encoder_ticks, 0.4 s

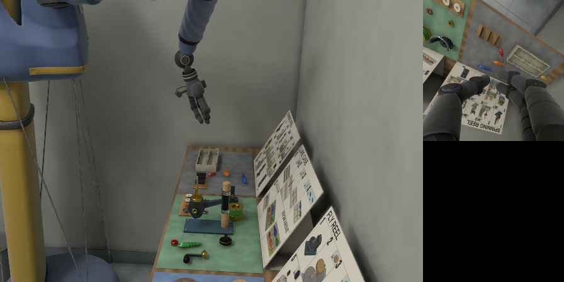R joints 97 37 -125 127 -61 -33 78, 635 -181 274, 34 -2 -94, -12 99 -7, 12, tips 0 -18 176, 15 16 177, -15 16 177. Torso joints 920. Camera 170 -2038 811, 24 92 -32, 97 -25 3
3156,2467,626,3494,1349,1670,2931,12,0,-18,176,15,16,177,-15,16,177,920

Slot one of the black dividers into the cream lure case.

3059,2480,637,3380,1418,1751,3041,16,0,-20,176,15,19,178,-15,19,178,920
